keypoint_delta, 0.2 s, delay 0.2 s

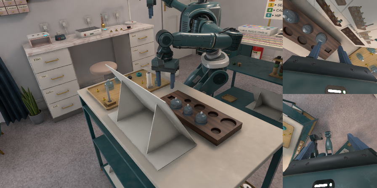R 61 220 1644, 0 100 0, 16 0 99, 110. L 75 400 762, 0 100 0, -87 0 49, 54. Base. Camera 558, -4 50 87, 100 9 0

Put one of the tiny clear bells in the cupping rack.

R500500500 L416502560507500511492500490 B500500500
